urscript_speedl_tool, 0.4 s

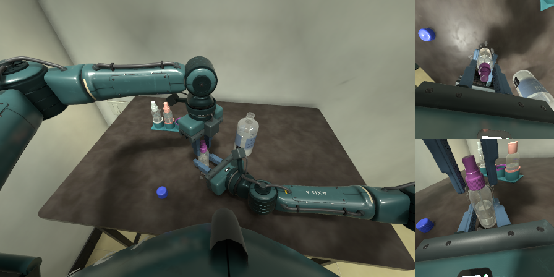R -17 408 316, -69 21 69, 71 0 70, 33. L -15 350 314, 0 100 0, 69 0 73, 33. Base. Head 5 45. Camera 442, 0 71 71, 100 0 0

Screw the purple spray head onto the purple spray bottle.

speedl(in_tool([0.000, 0.000, 0.000, 0.00, 0.00, 0.00]), a=5) # right
rq_move(255) # right
speedl(in_tool([-0.001, 0.000, -0.001, 0.00, 0.00, -0.74]), a=5) # left
rq_move(255) # left
set_base([0.000, 0.000, 0.000])
set_head([0.00, 0.00])
